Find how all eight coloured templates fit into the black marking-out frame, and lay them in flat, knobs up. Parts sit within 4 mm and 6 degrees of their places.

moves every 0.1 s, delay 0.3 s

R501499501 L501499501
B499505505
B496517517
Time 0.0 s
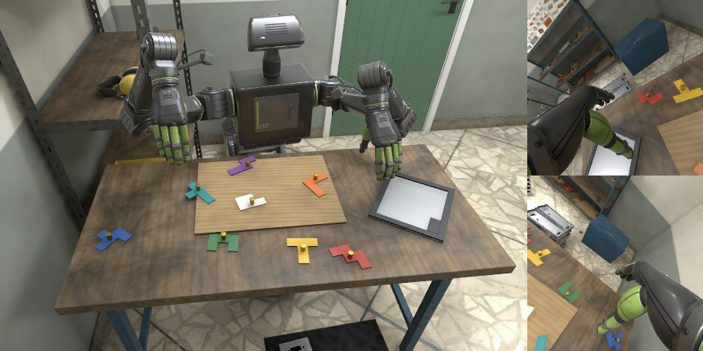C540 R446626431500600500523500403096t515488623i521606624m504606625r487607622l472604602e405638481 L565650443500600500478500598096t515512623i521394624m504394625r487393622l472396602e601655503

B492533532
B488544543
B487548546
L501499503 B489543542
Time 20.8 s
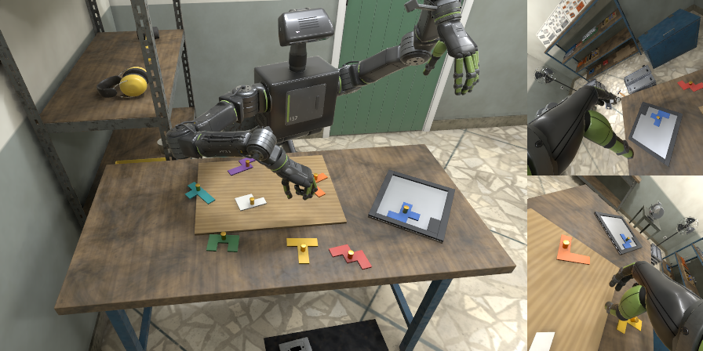C540 R519684449500600500600500505029t515525625i524569625m506569625r490540566l479539560e433658481 L608605471500600500461500592096t515512623i521394624m504394625r487393622l472396602e616611543

hold
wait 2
B499503499
B495512494
B489524488
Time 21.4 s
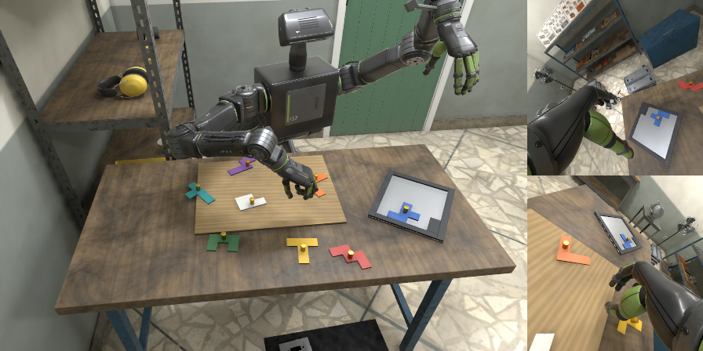C540 R520684450500600500600500505029t515525625i524569625m506569625r490540566l479539560e434658481 L608605471500600500461500592096t515512623i521394624m504394625r487393622l472396602e616611543

B484536482
B481546479
B478554475
B476557473
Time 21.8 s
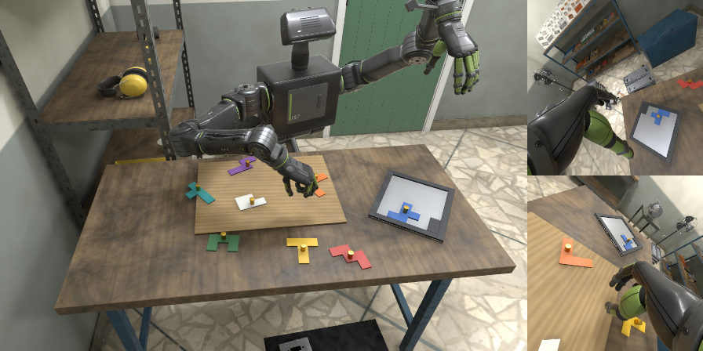C540 R521685454500600500600500503029t515525625i524569625m506569625r490540566l479539560e436658486 L610605473500600501463499593096t515512623i521394624m504394625r487393622l472396602e619611546

B476557472
B477555473
B480549476
B483540481
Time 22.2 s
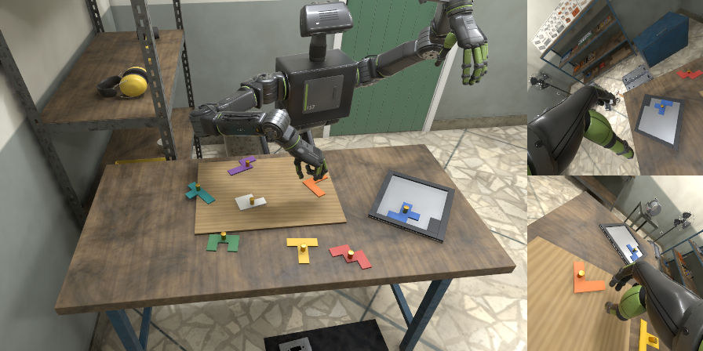C540 R531684474500600500600500496029t515525625i524569625m506569625r490540566l479539560e446658509 L621605486499600500470500596096t515512623i521394624m504394625r487393622l472396602e634611556

B487529486
B492518491
R497500499
hold
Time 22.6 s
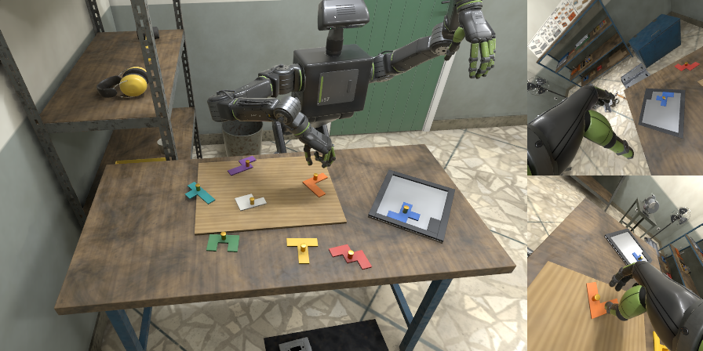C540 R539684489500600500599500489029t515525625i524569625m506569625r490540566l479539560e457658531 L630605495499600500477500597096t515512623i521394624m504394625r487393622l472396602e647611564

hold
hold
hold
R500508502
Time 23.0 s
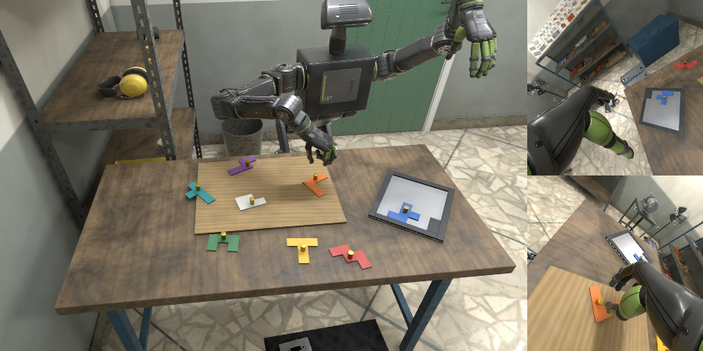C540 R539684490500600500599500488029t515525625i524569625m506569625r490540566l479539560e460658536 L630605495500600500478500598096t515512623i521394624m504394625r487393622l472396602e650611565

R498519500 L501499502
R496529500
R496532500
R497527500
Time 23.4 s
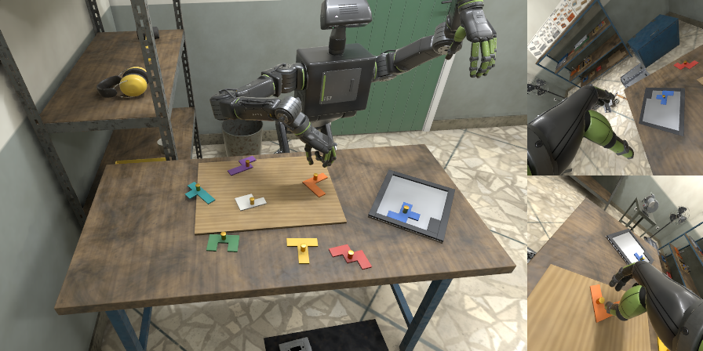C540 R539687490500600500599500488029t515525625i524569625m506569625r490540566l479539560e460659536 L631605496500600500478500598096t515512623i521394624m504394625r487393622l472396602e651611565

R499518501
R501508501
R501502501
hold
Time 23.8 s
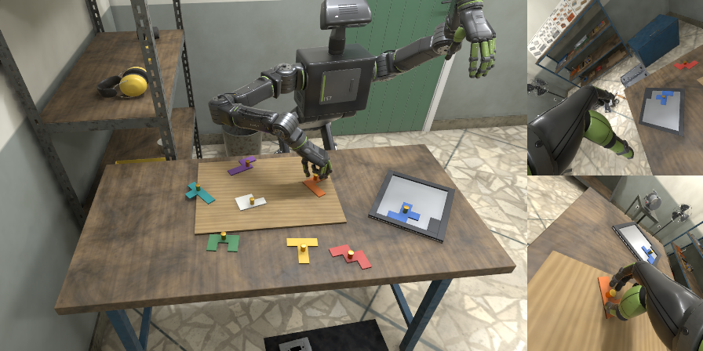C540 R537699490500600500599500488029t515525625i524569625m506569625r490540566l479539560e458664538 L630605495500600500478500598096t515512623i521394624m504394625r487393622l472396602e650611565

hold
Ri499499500
hold
R500498501
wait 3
Rt500512500i500488500m500488500
